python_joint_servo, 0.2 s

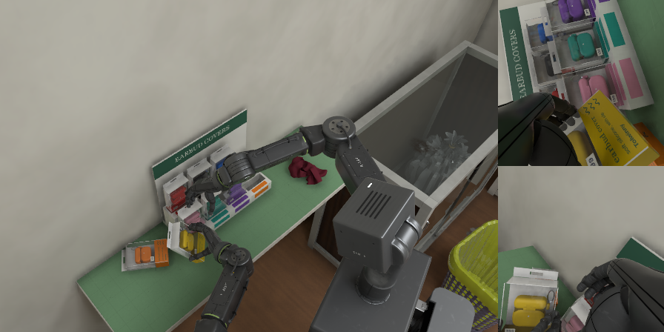R joints 91 51 -94 107 65 -52 64, 570 -136 1108, -1 28 -96, 99 11 2, 55, tips 12 5 105, 18 74 105, 3 73 106, -11 74 102, -23 76 91. L joints 53 7 -90 86 -21 -67 26, 571 -85 978, 80 37 -48, -49 86 -16, 81, tips 12 10 103, 18 -88 104, 3 -86 106, -10 -86 103, -23 -81 89. Torso joints 833. Base. Camera 93 479 2207, 30 -57 -76, -87 -49 3
right.servo_j([1.580, 0.889, -1.645, 1.861, 1.130, -0.904, 1.118])
right.gripper.move(0.055)
right.move_thumb(0.012, 0.005, 0.105)
right.move_index(0.018, 0.074, 0.105)
right.move_middle(0.003, 0.073, 0.106)
right.move_ring(-0.011, 0.074, 0.102)
right.move_little(-0.023, 0.076, 0.091)
left.servo_j([0.927, 0.123, -1.567, 1.502, -0.372, -1.166, 0.446])
left.gripper.move(0.081)
left.move_thumb(0.012, 0.010, 0.103)
left.move_index(0.018, -0.088, 0.104)
left.move_middle(0.003, -0.086, 0.106)
left.move_ring(-0.010, -0.086, 0.103)
left.move_little(-0.023, -0.081, 0.089)
torso.move(0.833)
base.move(0.000, 0.000, 0.000)

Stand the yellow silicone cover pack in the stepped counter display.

right.move_index(0.018, 0.073, 0.105)
right.move_middle(0.003, 0.072, 0.106)
right.move_ring(-0.010, 0.074, 0.102)
left.servo_j([0.945, 0.098, -1.652, 1.495, -0.464, -1.126, 0.386])
left.gripper.move(0.069)
left.move_thumb(0.011, -0.011, 0.106)
left.move_index(0.017, -0.079, 0.107)
left.move_middle(0.004, -0.076, 0.106)
left.move_ring(-0.010, -0.081, 0.103)
left.move_little(-0.025, -0.084, 0.088)
